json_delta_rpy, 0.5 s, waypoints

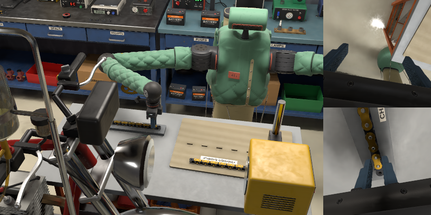R 590 -450 44, 0 0 -100, -100 6 0, 20. L 647 426 279, 0 0 -100, 0 -100 0, 110. Base. Camera 2142 -201 1342, -79 -11 -60, -12 99 -1

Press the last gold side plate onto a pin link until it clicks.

{"right": {"position": {"x": -0.1, "y": -0.6, "z": 3.2}, "rotation": {"roll": 0.1, "pitch": -0.1, "yaw": 0.0}, "grip": 0.19}, "left": {"position": {"x": 0.1, "y": 0.1, "z": -0.2}}, "base": {"forward": 0.0, "left": 0.1, "turn_left": 0.0}}
